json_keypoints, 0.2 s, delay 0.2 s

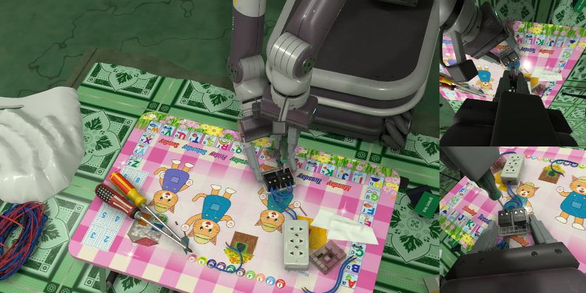R 541 -52 276, 60 47 -65, 61 -79 -1, 67. L 552 -26 391, 6 -3 -100, 10 99 -2, 17. Camera 1347 201 1429, -56 -26 -78, -34 94 -7
{"right": {"points": [468.9, -108.8, 353.9, 514.2, -18.0, 276.5, 567.5, -86.8, 276.0]}, "left": {"points": [544.2, -23.1, 511.1, 553.4, -7.7, 391.0, 549.7, -44.7, 391.7]}}

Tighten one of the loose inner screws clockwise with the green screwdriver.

{"right": {"points": [468.7, -108.9, 354.1, 517.8, -22.9, 276.7, 563.6, -81.9, 276.2]}, "left": {"points": [543.4, -23.8, 514.7, 543.9, -18.8, 394.3, 557.6, -33.6, 395.5]}}
